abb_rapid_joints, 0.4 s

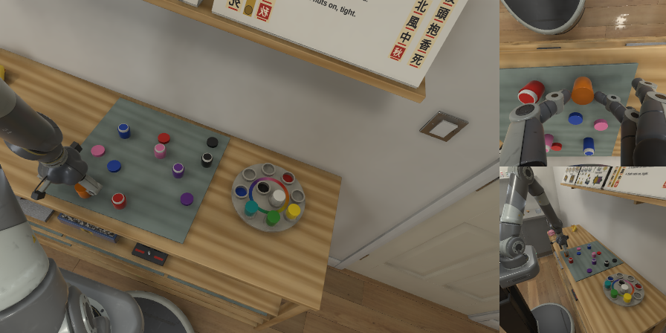R joints -44 30 -5 129 -18 19 -37, 410 254 62, 14 -2 -99, 10 100 -1, 41, tips 0 -34 175, 30 95 176, 0 31 178, -30 96 176. Torso joints 805. Base. Camera 85 -201 926, 57 1 -82, 29 -94 19
MoveAbsJ [-44.2,29.6,-4.8,129.1,-17.5,19.0,-37.1], vmax, fine, tool0;
g_MoveTo 41.4;
Set_thumb [0.0,-33.7,175.1];
Set_index [30.3,94.5,176.0];
Set_middle [0.0,31.0,177.5];
Set_ring [-30.3,95.6,175.6];
Set_torso [804.6];
Set_base [0.0,0.0,0.0];

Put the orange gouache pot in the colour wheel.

MoveAbsJ [-44.2,29.9,-4.8,129.0,-17.5,18.7,-36.9], vmax, fine, tool0;
g_MoveTo 46.2;
Set_thumb [0.0,-35.3,175.1];
Set_index [30.3,114.3,165.0];
Set_middle [0.0,33.6,177.6];
Set_ring [-30.3,113.4,165.6];
